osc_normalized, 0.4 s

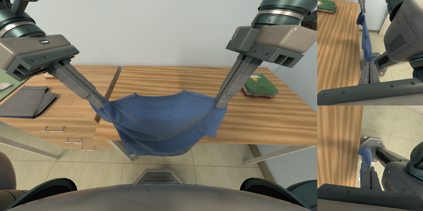R 313 -167 354, -26 21 -94, -96 0 26, 3. L 313 158 354, -22 -53 -82, -97 0 26, 3. Base. Head 0 52. Camera 129 0 574, 62 0 -79, 0 -100 0

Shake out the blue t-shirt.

[0.307, -0.003, -0.162, 0.000, 0.000, 0.000, 1.00, 0.305, -0.001, -0.163, 0.000, 0.000, 0.000, 1.00, 0.000, 0.000, 0.000, 0.000, 0.000]
